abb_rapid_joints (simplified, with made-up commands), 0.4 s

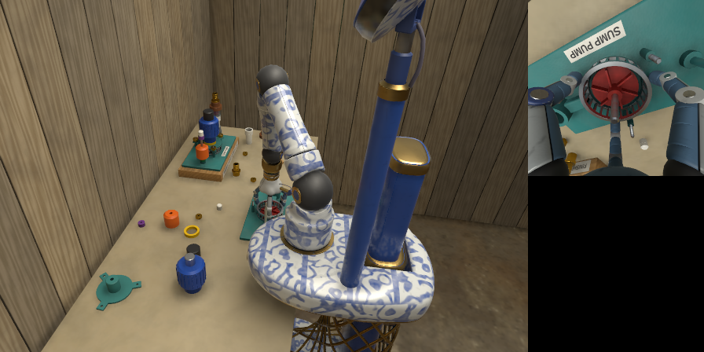R joints 54 45 -13 126 43 13 -139, 206 -324 48, 0 -1 -100, 83 55 0, 104, tips 0 -61 147, 53 29 147, -51 28 147. Torso joints 593. Base. Camera 94 875 1042, 9 -81 -57, -99 -14 3
MoveAbsJ [54.3,44.7,-12.6,126.0,43.0,12.9,-139.2], v10, fine, tool0;
g_MoveTo 103.5;
Set_thumb [0.0,-60.6,146.6];
Set_index [52.9,28.7,146.7];
Set_middle [-51.4,28.1,146.8];
Set_torso [593.3];
Set_base [0.0,0.0,0.0];

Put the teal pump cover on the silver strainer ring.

MoveAbsJ [54.6,44.7,-12.4,125.9,43.0,12.8,-139.3], v10, fine, tool0;
g_MoveTo 117.7;
Set_thumb [0.0,-67.9,146.6];
Set_index [57.8,33.4,146.9];
Set_middle [-58.5,33.3,146.8];
Set_base [0.1,0.2,0.0];
